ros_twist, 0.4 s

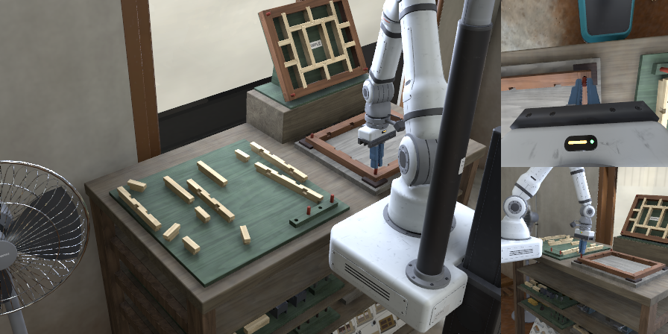R 394 -203 82, -14 0 -99, 0 100 0, 9. Camera -490 996 996, 65 -53 -54, -63 -78 1

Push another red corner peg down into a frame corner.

twist: {linear: {x: 0.000, y: 0.000, z: -0.023}, angular: {x: 0.00, y: 0.00, z: 0.00}}
gripper: {position: 0.000}
